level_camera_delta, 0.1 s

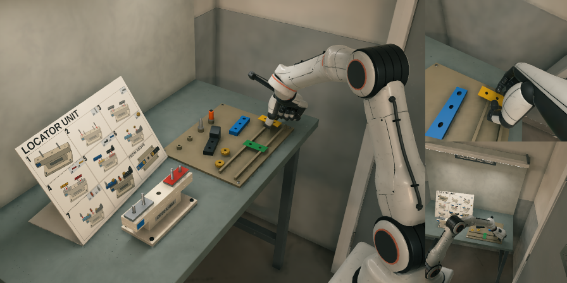R 217 864 1319, -23 97 11, 57 4 82, 12, tips 24 42 155, 25 87 157, 9 62 99, -14 57 88, -30 56 80. Camera 882, 0 58 81, 100 0 0

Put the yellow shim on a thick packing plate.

R500490501500500500488t501504498i500497499m500500500r500500500l501500500
